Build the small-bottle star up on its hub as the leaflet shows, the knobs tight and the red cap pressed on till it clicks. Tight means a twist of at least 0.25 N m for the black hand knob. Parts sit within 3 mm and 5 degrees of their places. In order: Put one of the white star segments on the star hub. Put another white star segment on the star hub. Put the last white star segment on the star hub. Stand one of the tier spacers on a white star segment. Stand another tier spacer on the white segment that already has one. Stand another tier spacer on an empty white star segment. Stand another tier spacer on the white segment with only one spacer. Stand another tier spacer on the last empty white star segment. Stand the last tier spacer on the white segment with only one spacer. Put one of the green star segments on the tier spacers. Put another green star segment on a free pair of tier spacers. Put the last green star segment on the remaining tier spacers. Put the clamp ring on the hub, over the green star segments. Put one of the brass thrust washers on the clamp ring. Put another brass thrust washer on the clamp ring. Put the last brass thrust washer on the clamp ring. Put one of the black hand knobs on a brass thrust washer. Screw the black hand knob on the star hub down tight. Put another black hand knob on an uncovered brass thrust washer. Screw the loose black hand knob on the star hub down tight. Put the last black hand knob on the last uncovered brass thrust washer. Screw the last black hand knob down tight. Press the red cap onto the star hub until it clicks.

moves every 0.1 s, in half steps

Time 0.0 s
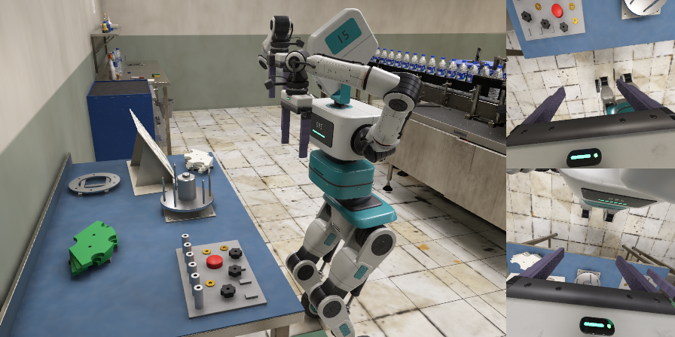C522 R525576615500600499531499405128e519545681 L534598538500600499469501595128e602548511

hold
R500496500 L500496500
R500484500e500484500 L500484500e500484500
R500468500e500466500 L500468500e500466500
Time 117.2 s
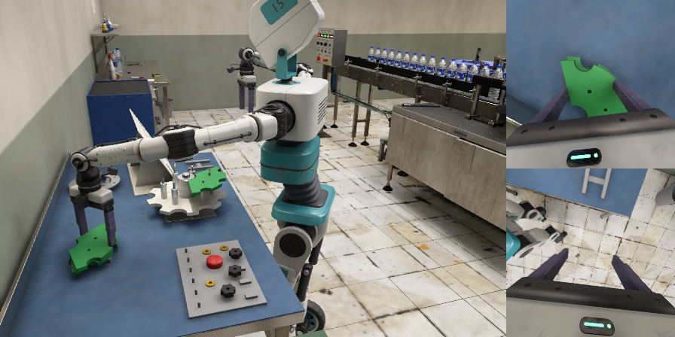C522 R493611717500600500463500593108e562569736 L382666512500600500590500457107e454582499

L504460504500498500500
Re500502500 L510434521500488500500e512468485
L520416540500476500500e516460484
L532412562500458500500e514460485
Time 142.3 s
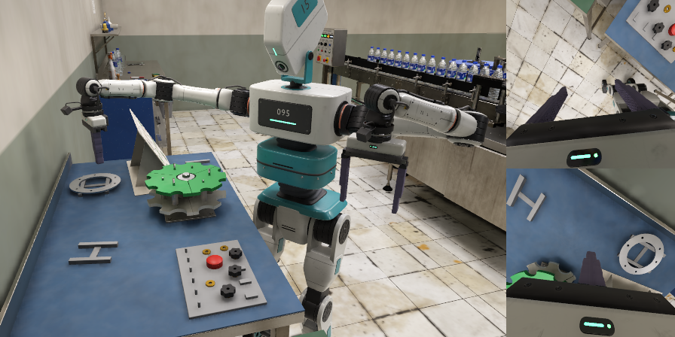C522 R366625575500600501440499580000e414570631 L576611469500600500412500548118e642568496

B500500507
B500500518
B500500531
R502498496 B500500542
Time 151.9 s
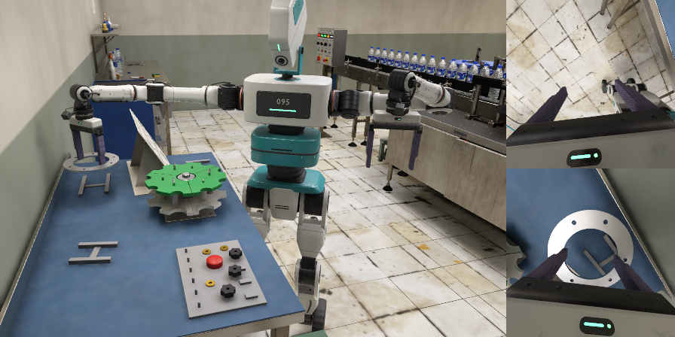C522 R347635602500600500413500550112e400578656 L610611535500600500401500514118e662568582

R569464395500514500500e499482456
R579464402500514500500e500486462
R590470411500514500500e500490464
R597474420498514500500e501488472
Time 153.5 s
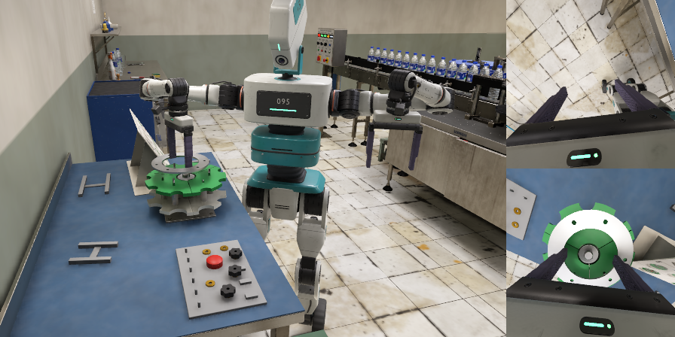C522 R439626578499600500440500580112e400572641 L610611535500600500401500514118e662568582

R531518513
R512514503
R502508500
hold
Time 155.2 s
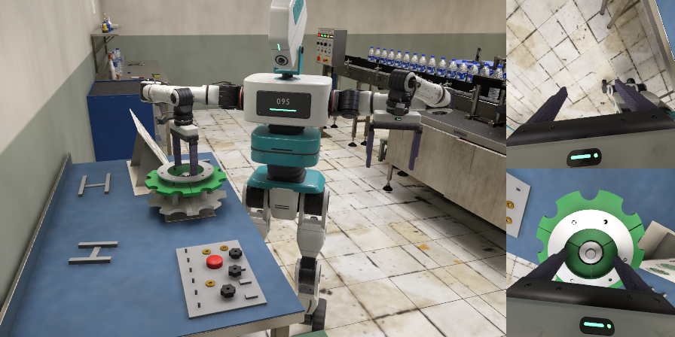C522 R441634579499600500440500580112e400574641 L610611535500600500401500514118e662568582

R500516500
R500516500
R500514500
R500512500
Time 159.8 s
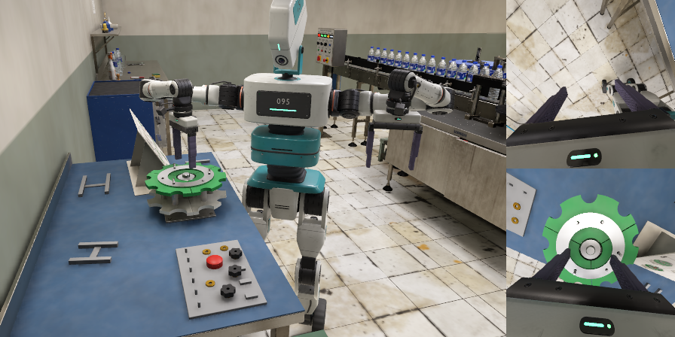C522 R441626580500600500440500580098e400573640 L610611535500600500401500514118e662568582

B501500489
R500500500 B503500477
B505500465
R498500500 L496500498 B506500455
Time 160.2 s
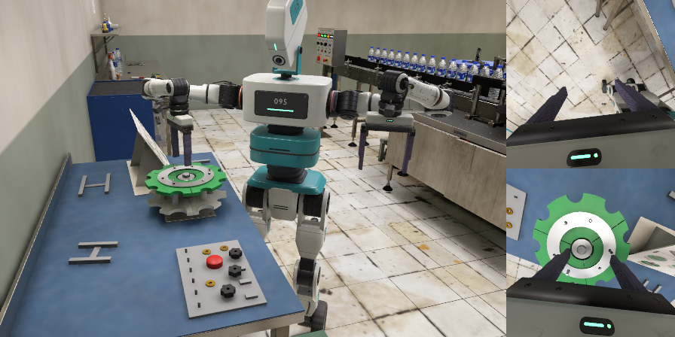C522 R437626585500600500445500584098e399573648 L602611529500600500402500520118e658568574

B507500446
R500500502 B507499438
B508499431
B509499427
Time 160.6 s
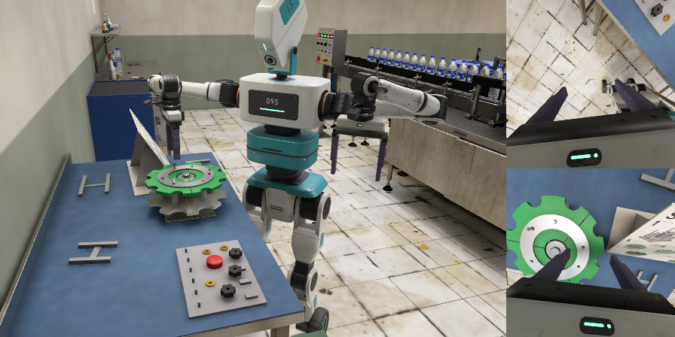C522 R425626604500600500464500593098e401573671 L575611515500600500409500540118e641568550

B510500424
R500500500 B510500422
B509499422
R500500502 B509499425
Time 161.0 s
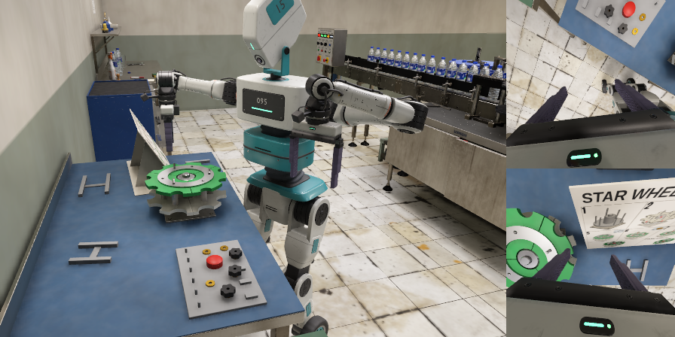C522 R418626628500600500487500599098e410573698 L542611506500600500421500561118e615567524

B509499429
L500500500 B508500434
B507500441
R500500500 B506500449
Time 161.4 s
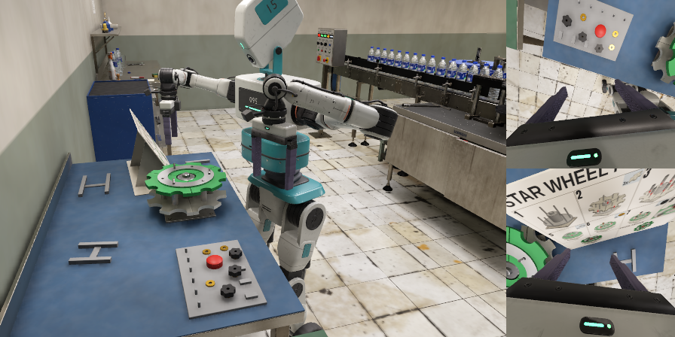C522 R416626648500600500506500600098e422573720 L514611505500600500434500575118e588567508

B505499459
R500500498 B504499470
L502500498 B502500482
R500500498 B501500492
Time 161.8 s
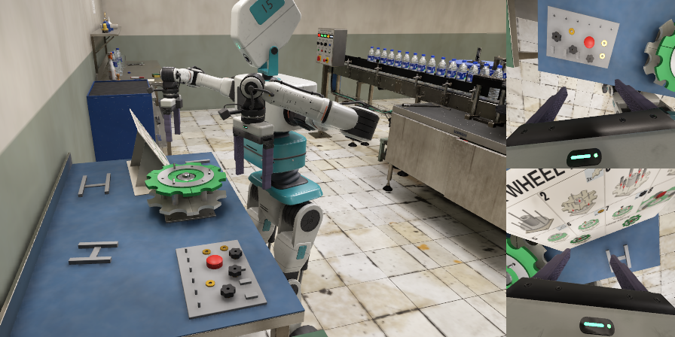C522 R416626657500600500515500599098e430573729 L503611506500600500440500580118e574567502

L504500498
hold
hold
hold
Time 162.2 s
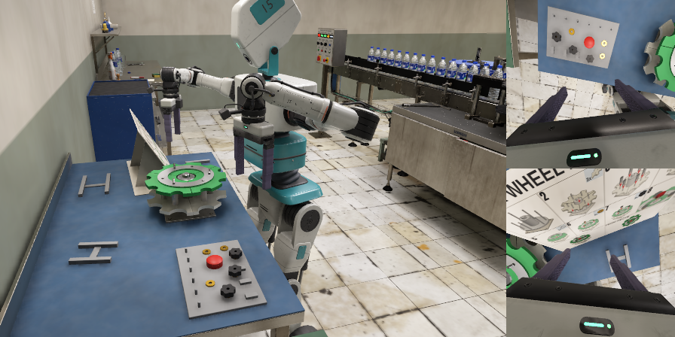C522 R416626657500600500514500599098e430573729 L503611506500600500440500580118e574568502

R489484511 L486520499500500500460
R473468523 L468542499500500500460
R460454536 L452566499500498500460
R455448542 L440584498
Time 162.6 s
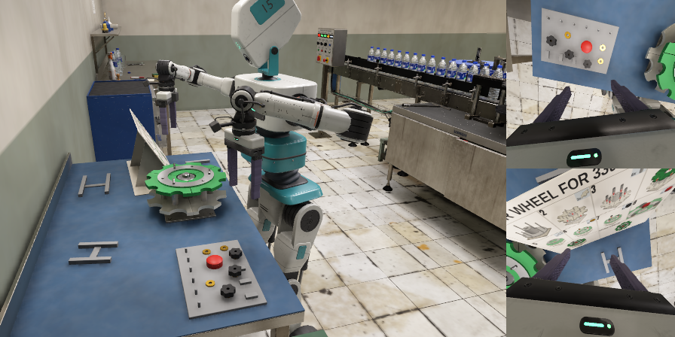C522 R410619663500600500515500599098e431572731 L495622505501600500439500579088e569568501

R462452534 L432594497500498502460
R473466525 L428598497500498502461
R482480516 L428602497e435506491
R489488509 L430602499
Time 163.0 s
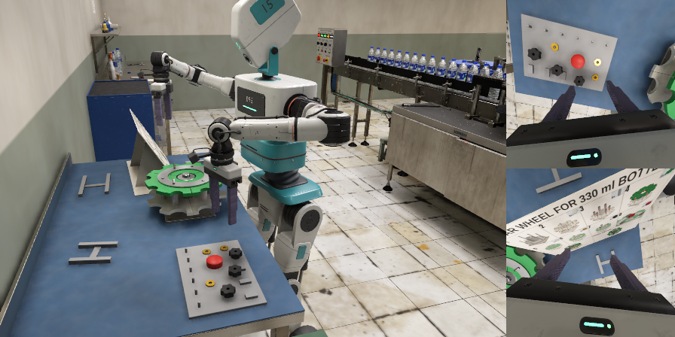C522 R404612668500600500514500599098e432572732 L480644505501600500439500579070e556569499

L434596499
L442590498500498502500
L458572498
L474554499
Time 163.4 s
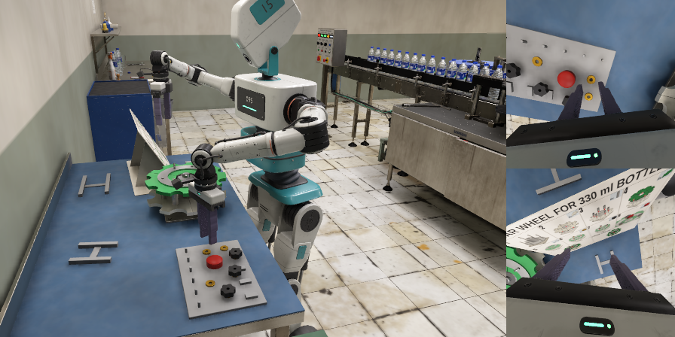C522 R404612668500600500514500599098e432571732 L469661505501600501438500578039e542575499

L486534499
L494518499
L500508500
hold
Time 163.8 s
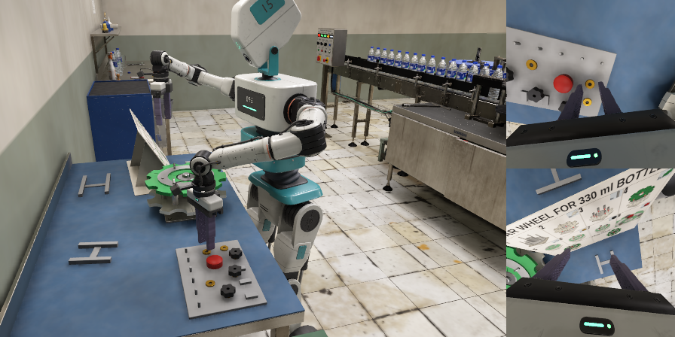C522 R404612668500600500515500599098e432571732 L468665505500600500438500578039e540577499

hold
hold
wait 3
L498516498e494498501
L498532496
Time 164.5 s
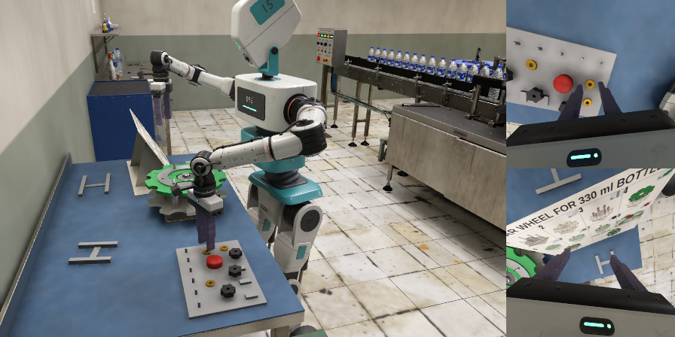C522 R404612668500600500514500599098e432572732 L468666504500600500438500578039e539577499

L498530498
R500498500 L500518500
L500508500
L500504500500500502461
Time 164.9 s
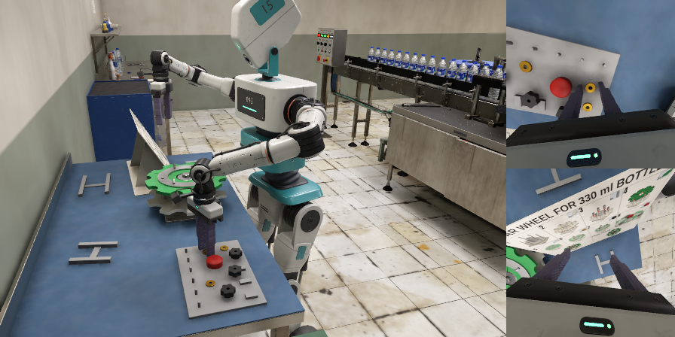C522 R404611668500600500515500599098e432572732 L468671504500600500438500578039e538578499

hold
hold
hold
hold
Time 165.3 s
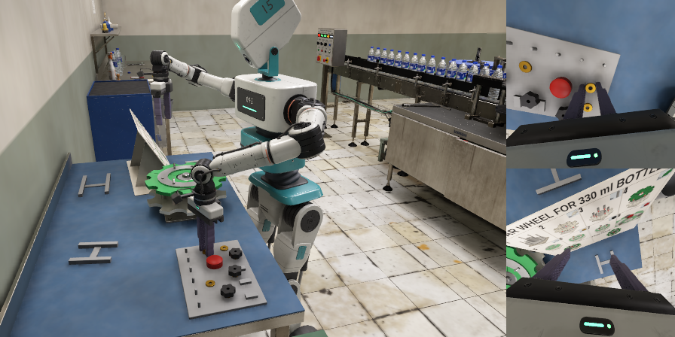C522 R404611668500600500515500599098e432572732 L468671504500600500438500578027e539578499

hold
hold
hold
L500480500
L498454504
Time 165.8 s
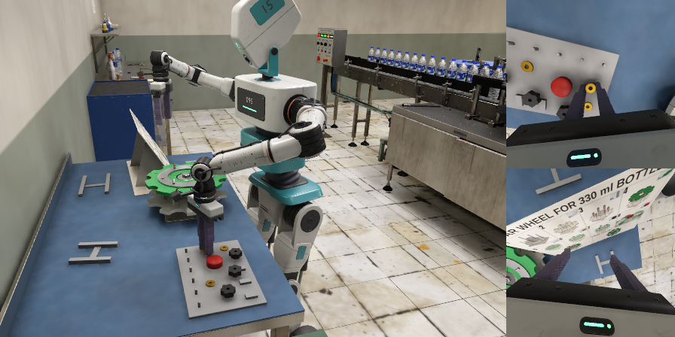C522 R404612668500600500515500599098e432572732 L468668504499600500438499578024e539578499

L492426515
L487408533
L476402554e475456507
L468406575500500498500
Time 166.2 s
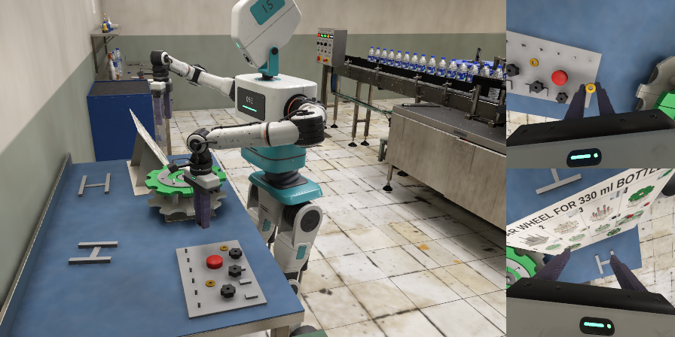C522 R404611668500600500515500599098e432571732 L464648513499600500438500578024e538571500

L460418590
L455432600
L453444604e429464529
L452452610e424464536
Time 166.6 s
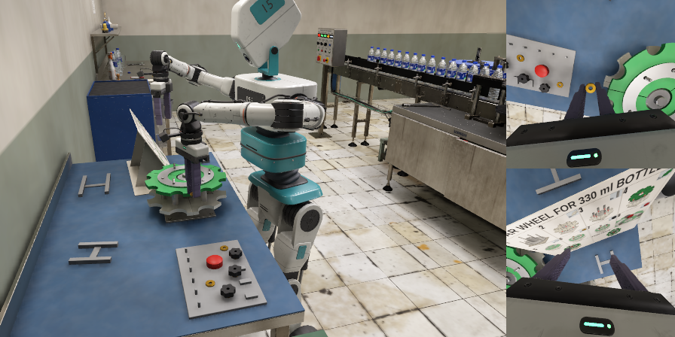C522 R404611668500600500515500599098e432571732 L456635532500600500438500578024e525562504

L450460613e419470544
L448468615e418474552
L448474615
L448478615
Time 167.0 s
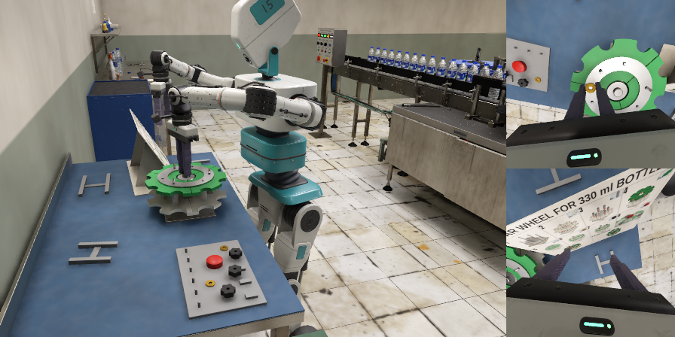C522 R404612668500600500515500599098e432571732 L443627560500600500438500578024e507556516

L448486617
L448492617e425488583
L450500613
L453506604
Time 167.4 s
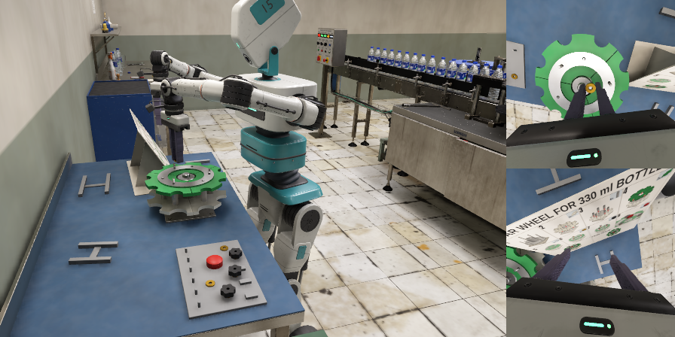C522 R404611668500600500515500599098e432571732 L433626585501600500438501578024e490555534

L465514581
L476520554
L487520527
L495518508
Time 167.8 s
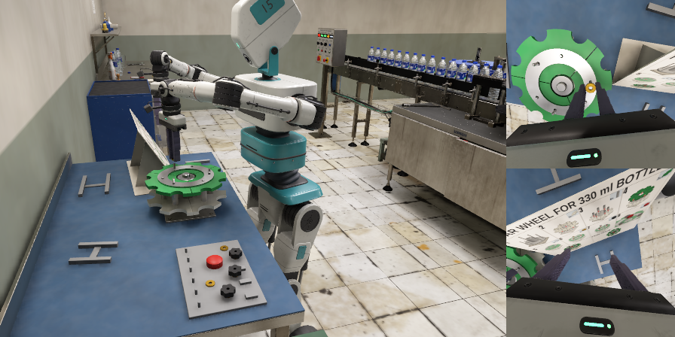C522 R404612668500600500514500599098e432571732 L428629596500600500438500578024e483557545

hold
hold
hold
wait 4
L498504498
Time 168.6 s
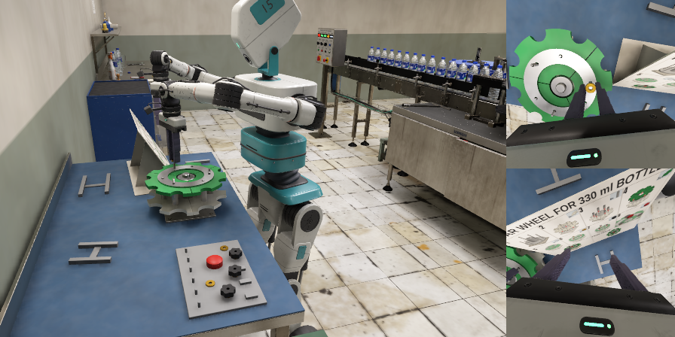C522 R404612668500600500515500599098e432571732 L428630596500600500438500578024e483558545

L496508496
L496508498
hold
L500508500
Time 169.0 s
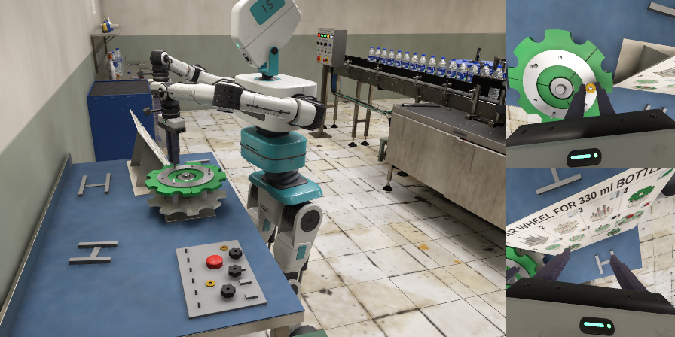C522 R404612668500600500515500599098e432571732 L428632595500600500438500578024e483559545

L500516500
L500520500
L500520500
L500518500
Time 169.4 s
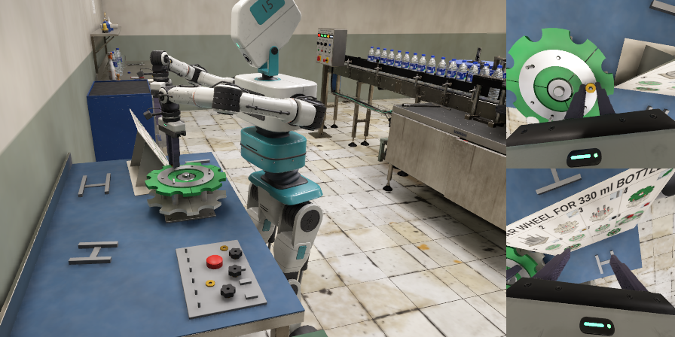C522 R404612668500600500515500599098e432571732 L427635595500600500438500578024e482561544

L500514500
L500508500
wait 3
L500500500500500500515
L500500500500500500511
hold
